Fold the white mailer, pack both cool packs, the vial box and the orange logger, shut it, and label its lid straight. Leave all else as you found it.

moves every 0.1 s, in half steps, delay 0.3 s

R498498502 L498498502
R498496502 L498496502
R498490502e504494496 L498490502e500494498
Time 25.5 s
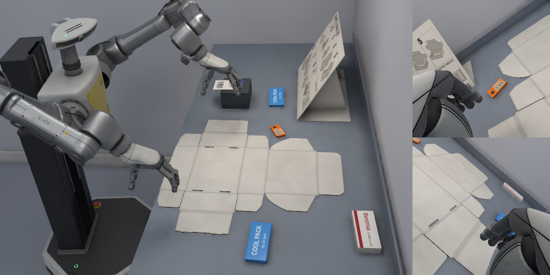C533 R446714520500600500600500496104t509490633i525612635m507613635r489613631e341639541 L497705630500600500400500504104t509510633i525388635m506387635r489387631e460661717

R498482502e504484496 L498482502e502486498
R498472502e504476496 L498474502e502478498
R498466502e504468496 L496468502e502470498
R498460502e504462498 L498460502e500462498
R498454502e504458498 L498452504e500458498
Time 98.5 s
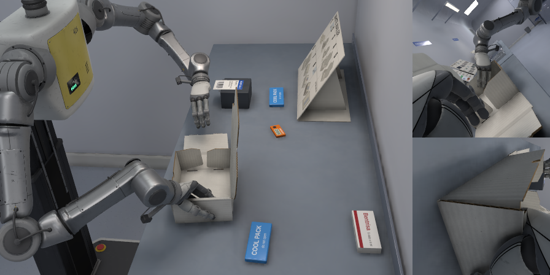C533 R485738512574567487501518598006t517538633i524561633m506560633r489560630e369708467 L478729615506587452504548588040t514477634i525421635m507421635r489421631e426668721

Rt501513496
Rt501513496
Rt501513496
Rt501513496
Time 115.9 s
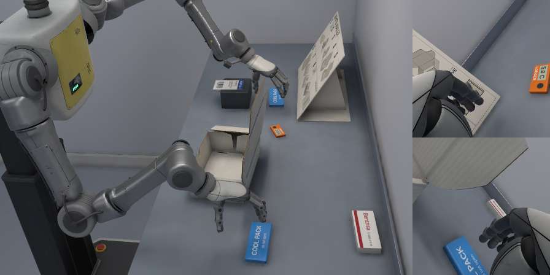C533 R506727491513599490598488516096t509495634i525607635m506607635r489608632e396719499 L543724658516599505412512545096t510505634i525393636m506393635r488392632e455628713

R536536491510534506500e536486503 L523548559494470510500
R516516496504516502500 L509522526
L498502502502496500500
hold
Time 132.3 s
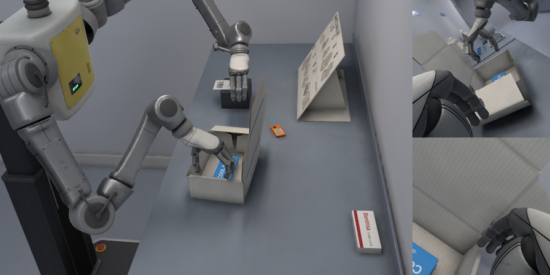C533 R489716538507600497596492472076t511505634i525597636m507597636r489598632e408713493 L511711630496596472504528596040t514477634i525421635m506422635r489421631e462615706

R519596546510498522500e503506538 L506522486492512500500
R510588518508498520500 L502524484492512500500
R500560500 L496526484494512500500
R496538496 L494526484494512500500
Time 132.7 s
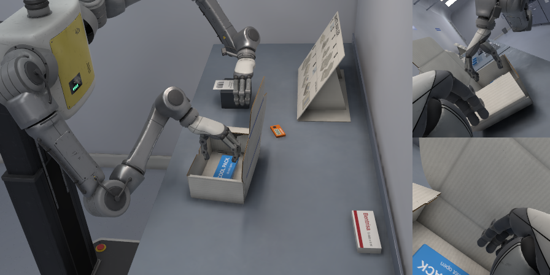C533 R495724561511599495595488473077t511504634i525598636m507598635r489598632e414714508 L514714628494594467514534593040t514477634i525421635m506422635r489421631e467620701

R496526496 L492526486492512500500
R496512498 L494516490
R498504498
hold
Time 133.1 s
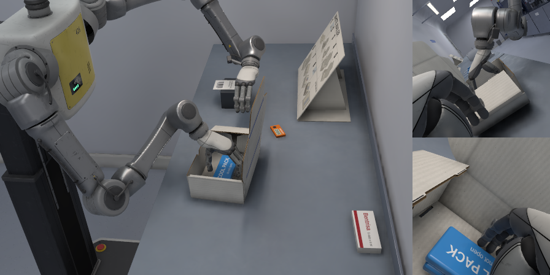C533 R496739563502600498596497473077t511504634i525598636m507598635r489598632e411716510 L514721624490592462523540589040t514478634i525421635m506422635r489421631e471629696

hold
hold
hold
hold
Rt500500499 L496496496500502500500
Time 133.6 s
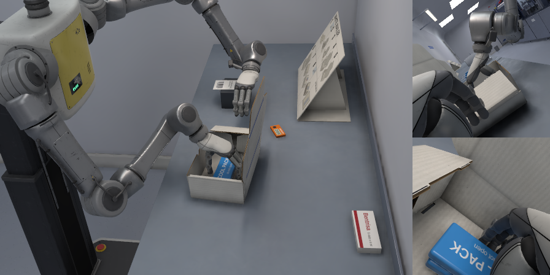C533 R496740563502600499596497473078t511504634i525598636m507598635r489598632e411716510 L513722624489591460525541588040t514478634i525421635m506422635r489421631e472630695

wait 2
Rt500501500
hold
Rt501505501i500498500m500498500r500498500 L498498498
Rt501508501i500494500m500494500r500495500
Rt502510501i500491500m500491500r500492500
Rt502512500i500490500m500490500r500490500
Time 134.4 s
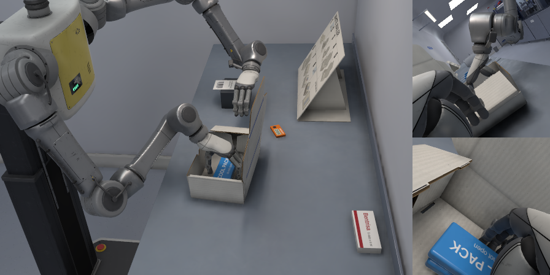C533 R496740563502600499596497473077t511504633i525597636m507597635r489598632e411716509 L513722623489591460525541588040t514478634i525421635m506422635r489421631e472630695

Ri500490500m500489500r500489500
Rt502510500i500489500m500489500r500489500
Rt500501500i500499500m500500499r500495500
Rt500510499i499498499m500500499r500499499
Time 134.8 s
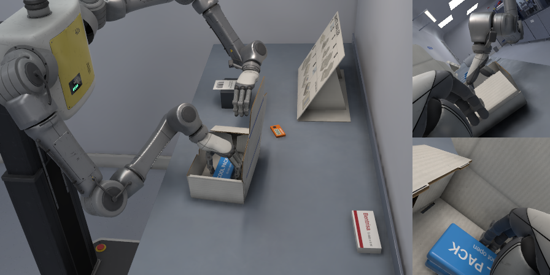C533 R496740563502600499596497473058t512514634i525587636m507587636r489588632e411716509 L513722623489591460525541588040t514478634i525421635m506422635r489421631e472630695

Rt501519498i499494499m500498499r500498499
Rt501522497i499491499m500496499
Rt501520497r500498500
Rt502522496i499488498m500493499
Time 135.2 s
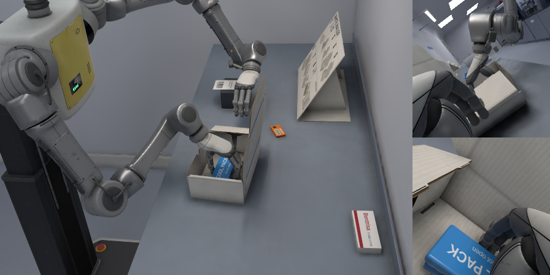C533 R496740563502600499596498473055t513514634i525584635m507585635r489584631e411716509 L513722623489591460525541588040t514478634i525421635m506422635r489421631e472630695

Rt501522496
Rt501522496
Rt501522497
R498496500t501522497
R496492494t501522497
R494490482t501522497r500497499
R491492470t501522497
R489494466t501522497
R489498468t501522496r500498500
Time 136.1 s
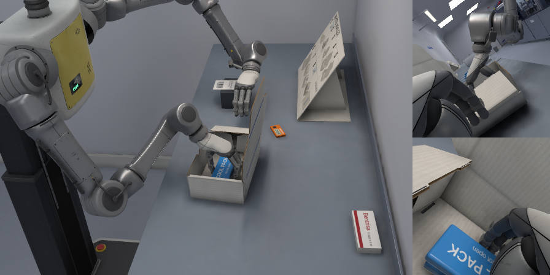C533 R496740563502600499596497473053t513515634i524584635m507585635r489585632e411716509 L513722623488591460525541588040t514478634i525421635m506422635r489421631e472630695

R492504482t501522496
R496508494t501522496i500489499e500498490
R498508500t501522497
R498508500t501522497
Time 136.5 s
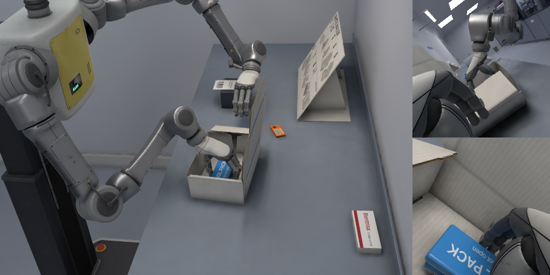C533 R494739557503600499596497473053t513515634i524584635m507584635r489585631e408716505 L513722623489591460525541588040t514478634i525421635m506422635r489421631e472630695

Rt501522496
Rt501522496
Rt501521496
Rt501522497 L498498498
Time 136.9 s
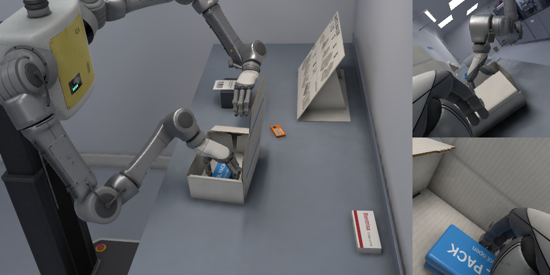C533 R494740556502600499596497473053t513515634i525584636m507585635r489585631e408716504 L513722623489591460525541588040t514478634i525421635m506422635r489421631e472630695

Rt501522497 L496504492498500500500
Rt501522497i499489498 L491522472492500502500
Rt501522497 L487530456486500504500
Rt501522497m499493499 L485514452482500506500
Rt501522497 L485490452480498506500
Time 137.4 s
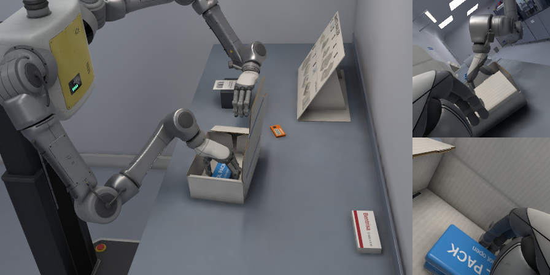C533 R494740556502600499596497473053t513515634i525584636m507585635r489585631e408716504 L513724621488590458525544586040t514478634i525421635m506422635r489421631e472633694

Rt501522497 L483476452478498506500
Rt501522497m500494499 L483472450474500505500
Rt501522497 L483472444472500507500e504526484
Rt501522497 L479478438476500507500
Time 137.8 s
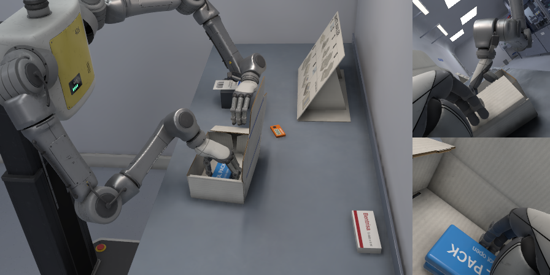C533 R494740556502600499596498474053t513515634i525584635m506584635r489585631e408716504 L510725612485584447523555581040t514478634i525421635m506422635r489421631e473639692

Rt500522497 L478488428484500504500
Rt500522497 L477500432492500502500
Rt500522497 L487502458
Rt500522497 L494498486t500499500
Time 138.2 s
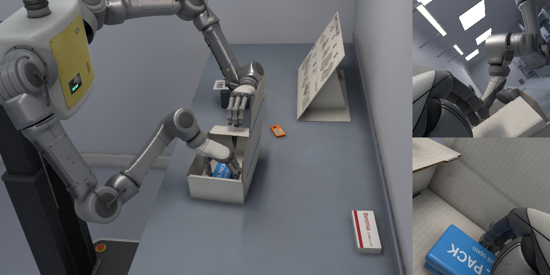C533 R494740556502600499596498474053t513515634i525584635m507584635r489585631e408716504 L506719599481572434520569570040t514477634i525421635m506421635r489421631e473644690

Rt500522497
Rt500522497
Rt500522497 L500502496502498498500
Rt500522497 L502512486514496490500t500498500
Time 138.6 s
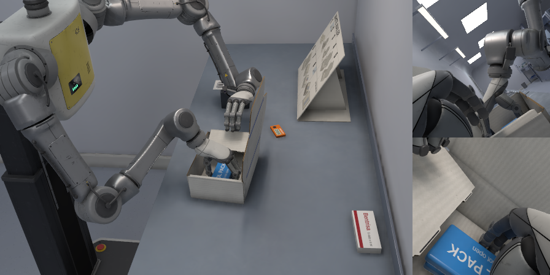C533 R494740556502600499596498474053t513515634i525584635m507584635r489585631e408716504 L504719592481571432520571568041t514478634i525421635m506421635r489421631e474647687

Rt500522497 L502520480524492483500
Rt500522497 L500516482529490477500
Rt500522497 L498512488527488475500
Rt500522497 L498510490523488470500
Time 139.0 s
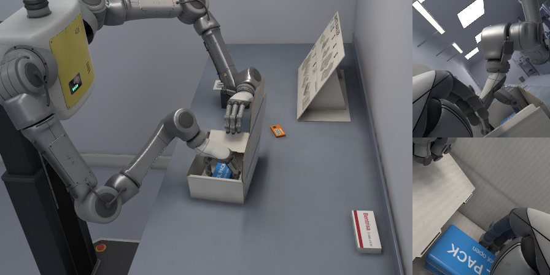C533 R494740556502600499596498474053t513515634i525584635m507584635r489585631e408716504 L505722590487578438522563575040t514477634i525421635m506421635r489421631e475645688

Rt500522497 L498510492521488468500
Rt500522497 L498510490519488468500
Rt500522497 L498512490517488468500
Rt500522497 L496514490517490466500
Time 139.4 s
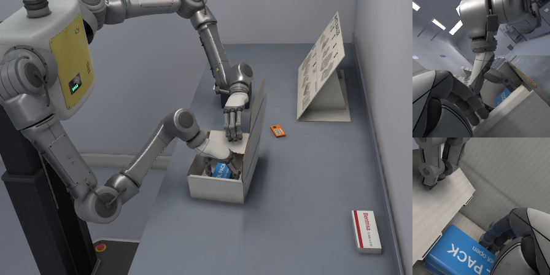C533 R494740556502600499596498474053t513515634i525584635m507584635r489585631e408716504 L506725588506587451525546585040t514477634i525421635m506421635r489421631e473642691

Rt500522497 L496514492517492466500
Rt500522497 L498514492515492464500
Rt500522497 L498516492515494464500
Rt500522497 L500516494515494464500
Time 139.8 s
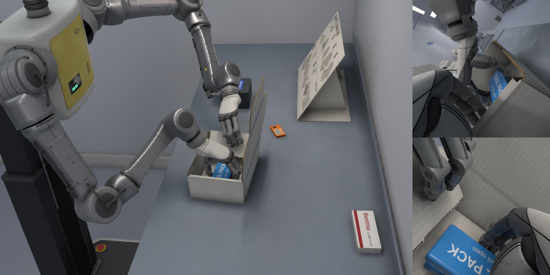C533 R494740556502600499596498474053t513515634i525584635m507584635r489585631e408716504 L507728587533588466527526593040t514477634i525421635m506421635r489421631e468647696

Rt500522497 L500512494513494468500
Rt500522497 L498506494506496482500i500501500
Rt500522497
Rt500522497
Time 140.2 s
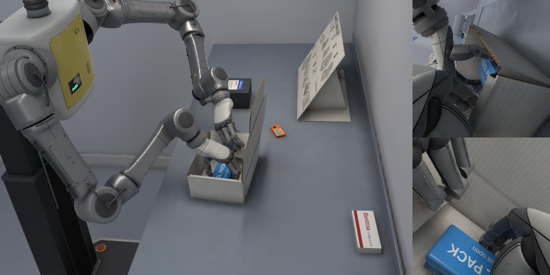C533 R494740556502600499596498474053t513515634i525584635m507584635r489585631e408716504 L508731587553581475528511596040t514477634i525421635m506421635r489421631e465655697

Rt500522497
Rt499522497 L500502500500500496500m500502500r500503500
Rt499522497 L504510504496500486500t500499500m500504500r500505500
Rt499522497 L506516508494500478500m500504500r500505500
